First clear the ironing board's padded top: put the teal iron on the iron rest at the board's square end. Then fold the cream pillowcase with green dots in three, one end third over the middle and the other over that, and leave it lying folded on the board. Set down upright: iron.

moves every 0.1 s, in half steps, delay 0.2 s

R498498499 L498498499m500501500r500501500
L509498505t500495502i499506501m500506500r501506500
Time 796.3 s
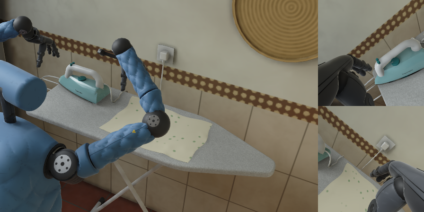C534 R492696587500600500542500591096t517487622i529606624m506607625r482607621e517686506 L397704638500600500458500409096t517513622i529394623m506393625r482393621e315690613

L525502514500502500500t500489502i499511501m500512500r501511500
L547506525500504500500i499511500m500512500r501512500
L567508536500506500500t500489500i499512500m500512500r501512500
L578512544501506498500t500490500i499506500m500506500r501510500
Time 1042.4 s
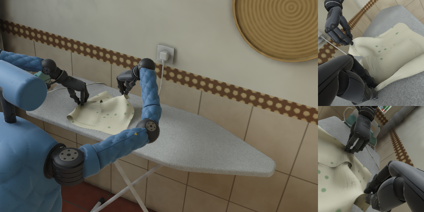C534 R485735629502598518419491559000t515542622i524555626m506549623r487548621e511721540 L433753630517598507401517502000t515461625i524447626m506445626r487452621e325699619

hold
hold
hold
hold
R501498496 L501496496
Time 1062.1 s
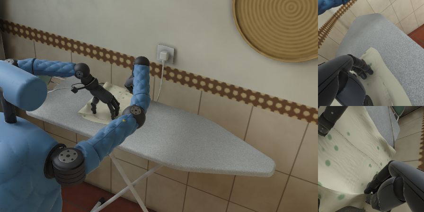C534 R500749646543589518420527553000t515543622i524555626m506549623r487548621e497716553 L462754610501600504403500526077t515499623i528406625m506405625r483406621e362708616

R471502475501496511500 L472504474
R471502475501496511500 L472504474t503502500m500501500
R474502478501496511500 L474504478t503502500
R479502482499496510500 L479504482m500501500
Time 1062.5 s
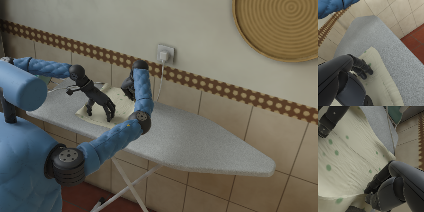C534 R494750641535591520417521551000t515543622i524555626m506549623r487548621e503719549 L458754606501600504403500526077t516499623i528406625m506405624r483406621e358707618

R482502484499498507500 L482504484t503502500i500501500m500501500e490498502
R485502487499498507500 L483504486e492494501
R488500490500498506500 L486504485t503502500i500502500m500501500e493500502
R491500495
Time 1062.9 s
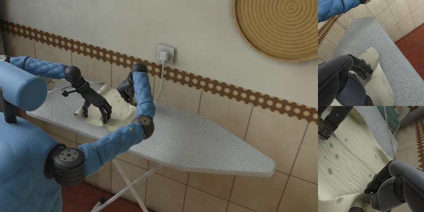C534 R490751638528594521414515549000t515543622i524555626m506549623r487548621e506721546 L454754603501600504403500526078t517500623i528406625m506406624r483406621e355705618

R494498498 L494504495
hold
hold
Lt503501501
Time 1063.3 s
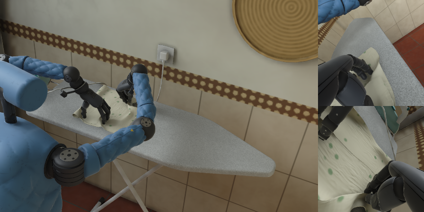C534 R489752637526594521414513549000t515543622i524555626m506548623r487548621e507723545 L453754601501600504403500526078t517501623i528406625m506406624r483406621e354704618

hold
R497498500
hold
R497498500502500501500 Lt502501500m500499500
Lt501499500i500504500m500501500r500504500
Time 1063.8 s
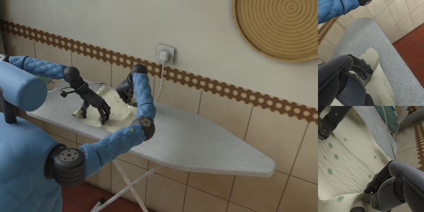C534 R489752637526594521414513549000t515543622i524555626m506548623r487548621e507722545 L453754601501600504403500526078t517500624i528406625m506406624r483406621e354704618

Lt500493501i500506501m500503500r501507500
R498496499 Lt500487501i499509501m500505500
hold
Lt501492500i500505500
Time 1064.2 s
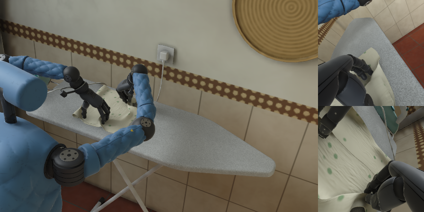C534 R489752637526594522414512549000t515543622i524555626m506548623r487548621e507723545 L453754601501600504403500526075t516499624i528408625m506408624r484411621e354704618

Lt501497500r500502500
Lt501499500r500503500
Lt501500500i500501500
Rt504520491i499482492m500497498r500502500 L496500499t501501500
R500498497t503510497i499490496m500501500r500504500 L496494499
R500496497t502495501i500502499m500510502r499511500 L496480499t501502500
